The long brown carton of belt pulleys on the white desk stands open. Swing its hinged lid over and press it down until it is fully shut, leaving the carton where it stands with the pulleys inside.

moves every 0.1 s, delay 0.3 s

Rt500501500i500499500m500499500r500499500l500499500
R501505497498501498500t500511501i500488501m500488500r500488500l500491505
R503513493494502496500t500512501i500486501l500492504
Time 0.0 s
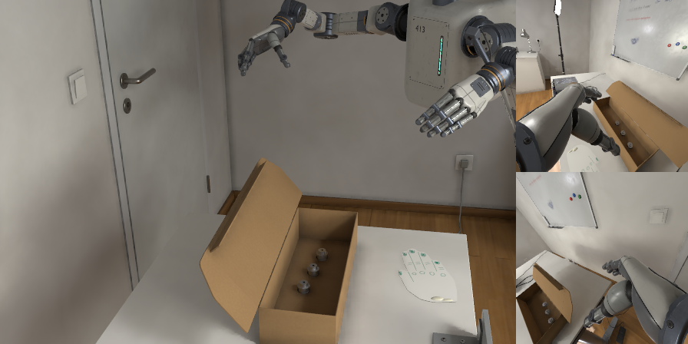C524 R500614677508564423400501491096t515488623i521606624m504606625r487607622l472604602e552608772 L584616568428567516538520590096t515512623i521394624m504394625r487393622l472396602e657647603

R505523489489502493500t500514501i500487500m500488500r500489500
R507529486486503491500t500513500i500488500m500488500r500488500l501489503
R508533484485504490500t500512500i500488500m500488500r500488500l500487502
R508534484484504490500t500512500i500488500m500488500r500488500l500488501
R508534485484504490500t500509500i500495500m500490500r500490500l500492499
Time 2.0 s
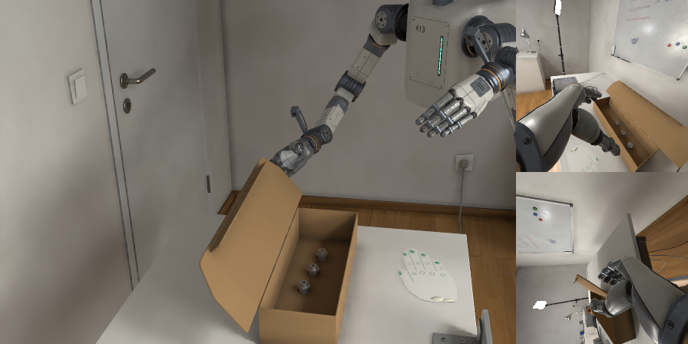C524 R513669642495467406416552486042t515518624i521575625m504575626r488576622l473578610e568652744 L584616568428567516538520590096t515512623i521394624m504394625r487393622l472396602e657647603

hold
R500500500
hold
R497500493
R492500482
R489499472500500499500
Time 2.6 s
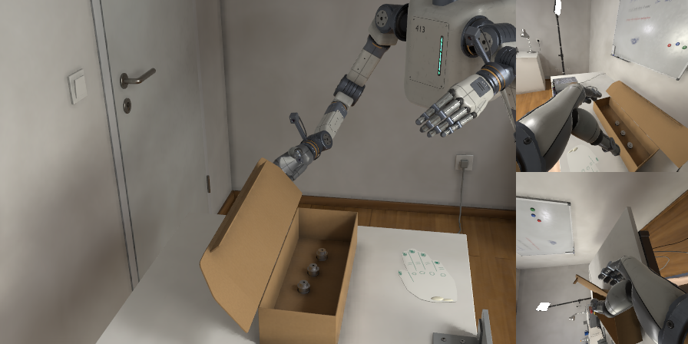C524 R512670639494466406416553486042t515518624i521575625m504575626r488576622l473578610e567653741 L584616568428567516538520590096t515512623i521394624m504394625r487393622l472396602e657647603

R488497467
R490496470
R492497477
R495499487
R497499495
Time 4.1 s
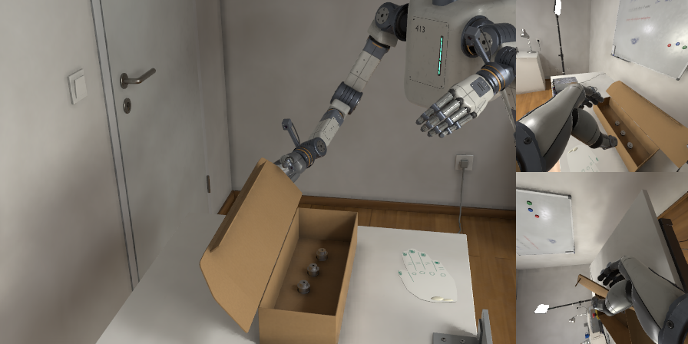C524 R506668621494467406416552487030t515524624i521570625m504568626r488569622l473574610e563654723 L584616568428567516538520590070t515495625i521412625m504410625r488409622l473409608e657647603

R510493497504500516500t500504500i500496500m500494500r500494500l500495500 Lt500490500i500512500m500512500r500512500l500508499
R511492497504500518500t500504500i500496500m500494499r500494500l500495500 Lt500491500i500512500m500512500r500512500l500510500
R512493497504500518500t500504500i500496500m500494499r500494500l500495500 Lt500491500i500512500m500512500r500512500l500511500
R513494497504500517500t500504500i500495500m500494500r500494500l500494500 Lt500490500i500505500m500511500r500511500l500511500
R513495497504500518500t500504500i500495500r500494500l500494500 Lt500490500i500505500m500506500r500506500l500505500
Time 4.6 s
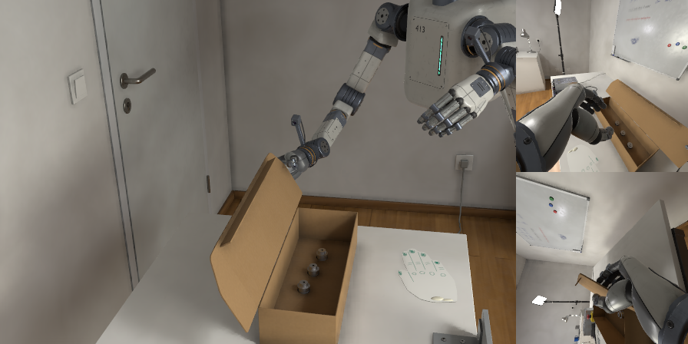C524 R510665620502473404405530489017t515529624i521564625m504560626r488560622l473567610e564655723 L584616568428567516538520590033t515479625i521432625m504429626r488429622l473427609e657647603

R513496498504500518500t500504500i500495500m500495500r500495500l500494500 Lt500496500m500504500r500504500l500504500
R513497497504500518500t499504500i500495500m500496500l500494500 Lt500496500
R514498497504500517500t499505500i500495500l500494500 Lt500497499i500503499m500502499
R514499497504500517500t499500500i500495500m500500499l500495500 Lt500499500i500501500m500501500
R514501496504499518500t500503499i500499500m500498499r500498499l500493500 Lt500499500
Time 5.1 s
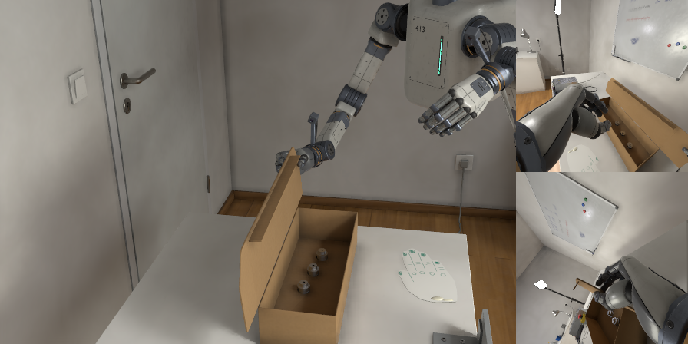C524 R518663618510483402400498491005t515535625i521556625m504552626r487552622l472558610e566655723 L584616568428567516538520590013t515468625i521440626m504440626r487440622l473437609e657647603

R513502496504499518500t501505498i500500499m500497498e494497499 Li500499500
R512502497504500518500m500497499e494497500
R512503497504500517500e495498500
R513505497504500517500t500504499e494497499
R512506497504500517500e493496499
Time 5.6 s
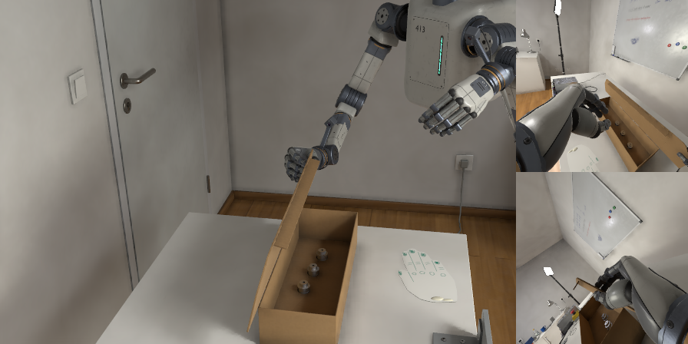C524 R525663616514495401407466489002t515536624i521553625m504552626r487551622l472549610e565655723 L584615568428567516538520590010t515466624i521441625m504441626r487440622l473438609e657647603

R511507498504500517500e494496498
R511507498505500518500e495497498
R511508497505499518500e495497498
R510509498504499517500e494497497
R509510498504500517500e496498496
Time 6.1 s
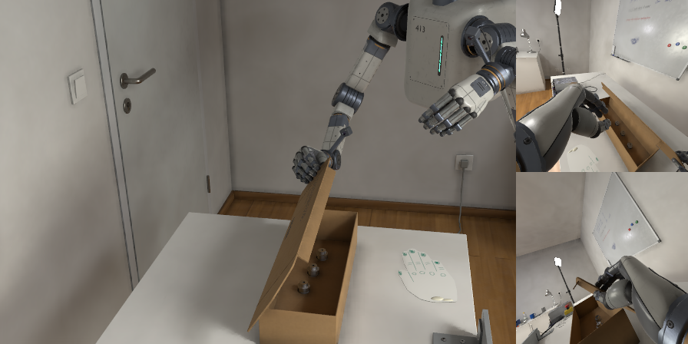C524 R532666615513508401423439485002t516536624i521554625m504552626r487551622l472549610e563654722 L584615568428567516538520590010t515466624i521441625m504441626r487440622l473438609e657647603

R509510498504500518500e498499496
R509510498504500517500t499503499e496498496
R508510498505500517500e494496496
R507511498505500517500e496497495
R506512498504500517500e498499495 L499500500
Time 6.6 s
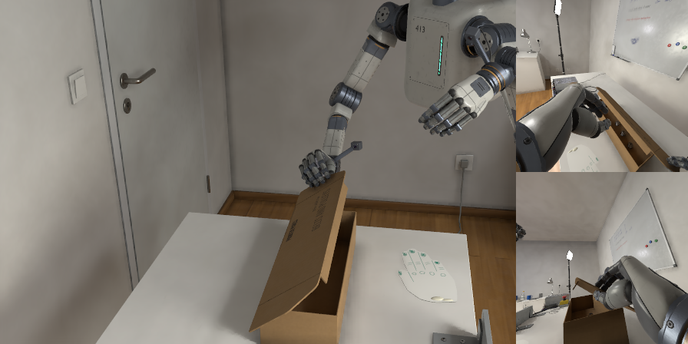C524 R537672614509520402447418479002t515536624i521554625m504552626r487551622l472549610e560653720 L584616568428567516538520590010t515466624i521441625m504441626r487440622l473438609e657647603

R505511498503500516500e499500495 L493501497498501499500
R504510499504500514500e499499496 L486501494496502497500
R503508499503500512500e500499497 L477503492495503496500
R502507499502499510500 L470506490493504495500
R501506499502500507500 L464510487491505494500
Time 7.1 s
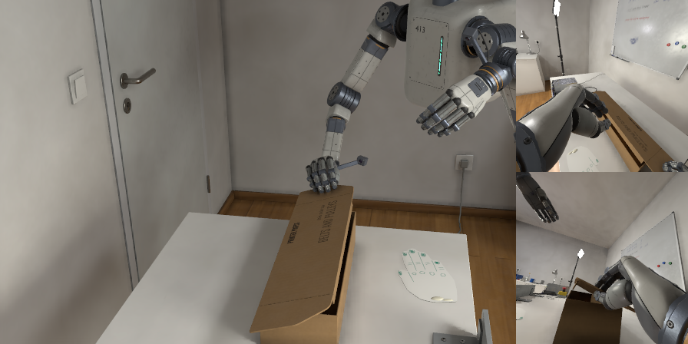C524 R540678613501529404474408472002t515535624i521554625m504552626r487551622l472549610e559652718 L581616566429569515540522589010t515466624i521441625m504441626r487440622l473438609e657646601

R501504499502500505500 L459515485489505493500
R501503500502500504500e496497499 L458520485489506492500
R501502500501500503500 L459523486488506492500
R500502500501500502500 L461527487488506493500
R501502500501500502500 L464530488489506493500
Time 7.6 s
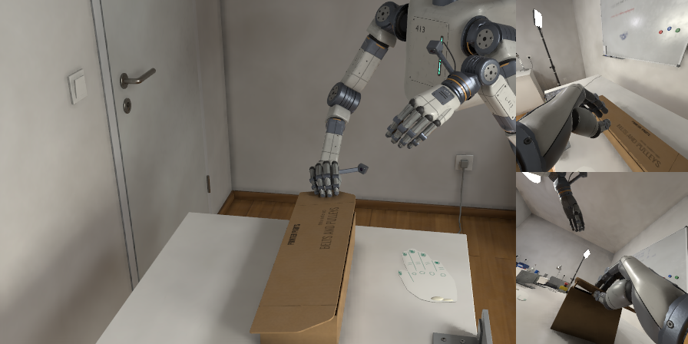C524 R541681613497532405487406468002t515535624i521554625m504552626r487551622l472549610e559651716 L561623559440579509552530580010t515466624i521441625m504441626r487440622l473438609e649640593

R500502500501500502500 L466533489489506493500
R500502500500500502500 L468536490488506493500
R500501500500500502500 L472539491488506492500
R500501500501500502500 L475541493488506492500
R500502500501500502500 L479543495489506493500
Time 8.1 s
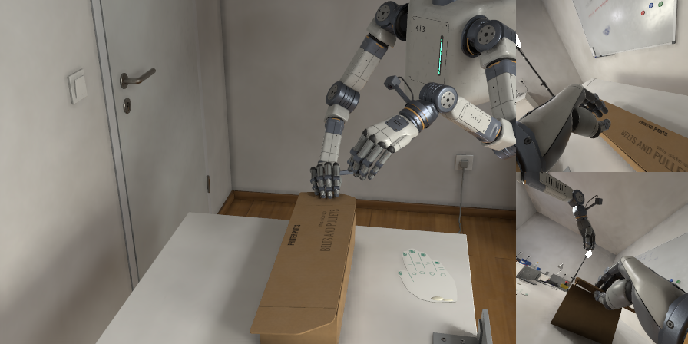C524 R541682613496533406491406468002t515535624i521554625m504552626r487551622l472549610e558651716 L543640552452588498565537566010t515466624i521441625m504441626r487440622l473438609e637639592

L483545496489506493500
R500502500501500502500 L487542497490506494500
L492538499491505494500
R500501500500500502500 L496531500494503496500
R500502500500500502500 L498525500
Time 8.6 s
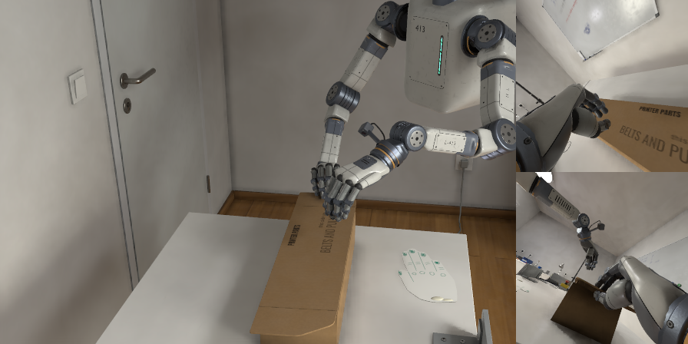C524 R541683613494534406495406466002t515535624i521554625m504552626r487551622l472549610e558651716 L533663549464592484577539550010t515466624i521441625m504441626r487440622l473438609e630640595

R500502499501500502500 L499517500
R500501500501500502500 L499512501
R500500500
L500502500
hold
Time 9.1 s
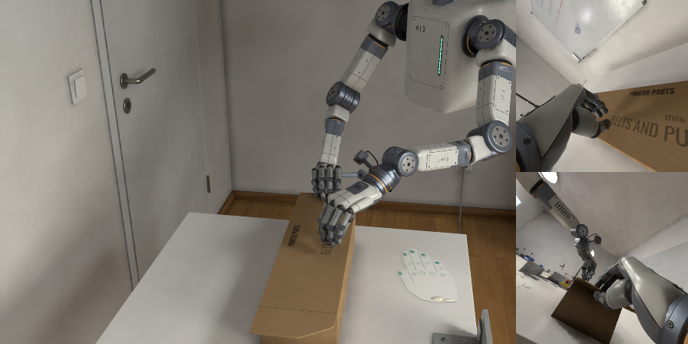C524 R541684612493534406498406466002t515535624i521554625m504552626r487551622l472549610e558651715 L531675548466592480580539546010t515466624i521441625m504441626r487440622l473438609e628642597

hold
L500502500
L500507500
L500511500
L500511500
L500509500
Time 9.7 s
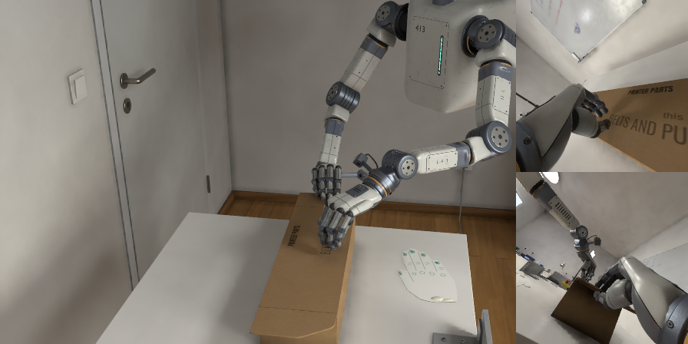C524 R541684612493534406498406466002t515535624i521554625m504552626r487551622l472549610e558651715 L531677548466592480580539546010t515466624i521441625m504441626r487440622l473438609e628642597

L500508501
Rt500505499
Lt500504501
R500500500
L501506500t500505501
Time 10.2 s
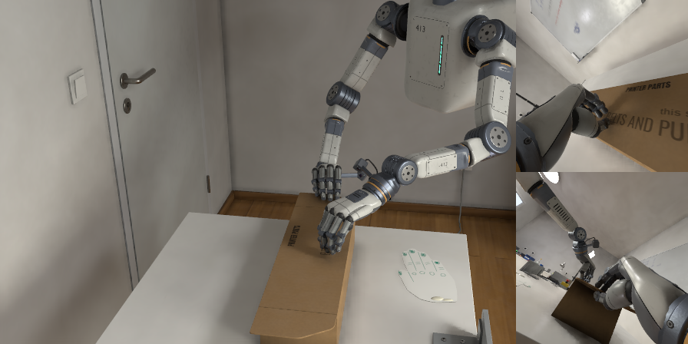C524 R541684613493534406498406466003t514535624i521554625m504552625r487550622l472549610e558651715 L531679548466592480579540546007t515463623i521441625m504441626r487440622l473438609e628643598

Lt500506502
Lt500507502
L500505500
Lt500508502
Rt501505499 Lt500508502
L501506500t501509502
hold
Lt501509502
Lt501510502
Rt501503500m500499500 L501502500t501523501i500488500m500487499r500488500l500488500
Rt499500500m500499500 L502494501t501539499i500477500m500476499r500480500l499480501
Rt500498500i500502500m500502500r500502500l500502500 L504483502t502554495i500468500m500471500r500473501l499474499
R500500501t500496499i500505500m500505499r500505500l499504500 L507472502t501547492m500480501l499478497
R500500507t500490499i500511500m500514500r500518501l500513500 L510465503t502519496m500487500r500485499l501487497
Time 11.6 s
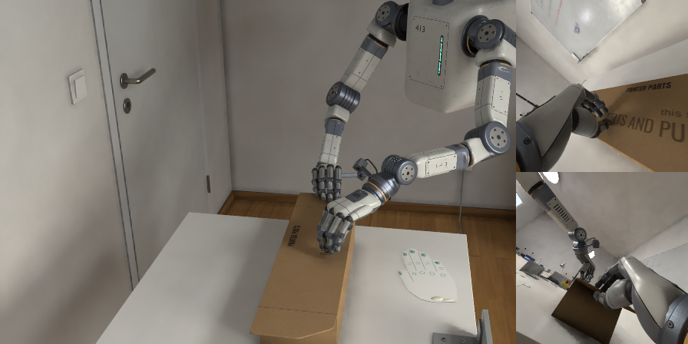C524 R541684613493534406498406466003t515534625i521554625m504552626r487550622l472549610e558651715 L531678548466592480580539546022t516471624i521434625m504434625r487434622l472431610e628643598

R501500516t501477499i500521501m500523500r500522500l499525500 L515465506t500491503r500492499
R502500527t501471500i500527502m500533500r500532500l501533500 L519467508t500482505i500499500r500495499l501498499
R502499538t500476500i500529500m500525500r500525500l501526499 L522469509t497485503
R501493543t500487500m500518500l501520496 L524473511t498492501
R500486543i500509499r500509499l501510497 L527475512
